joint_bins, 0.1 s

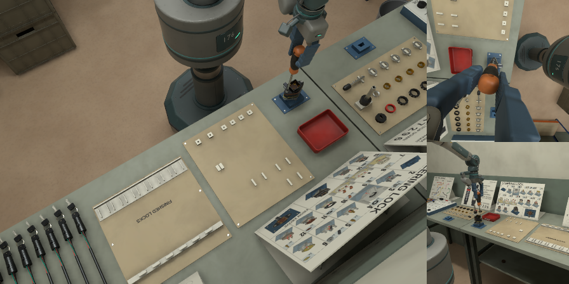R joints 13 17 106 -1 59 -77, 505 -110 242, -4 -1 -100, -90 43 3, 31. Torso joints 165. Camera 792 -682 964, -33 28 -90, 72 69 -5

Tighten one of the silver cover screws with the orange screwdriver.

128 128 128 130 127 172 0 128
